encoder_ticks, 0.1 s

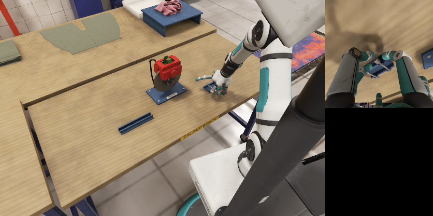R joints 20 36 107 24 25 -55, 618 -157 35, 29 8 -95, 93 23 30, 158, tips 0 -30 146, 25 -8 147, 69 94 130, -69 95 130, -25 -8 147. Torso joints 625. Base. Camera -167 412 892, 64 -20 -74, -32 -95 -2
2276,2460,3261,2323,2329,1421,158,0,-30,146,25,-8,147,69,94,130,-69,95,130,-25,-8,147,625,0,0,2048

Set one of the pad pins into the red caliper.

2276,2466,3256,2317,2336,1415,158,0,-30,146,25,-8,147,68,94,130,-69,95,129,-25,-8,147,625,0,0,2048
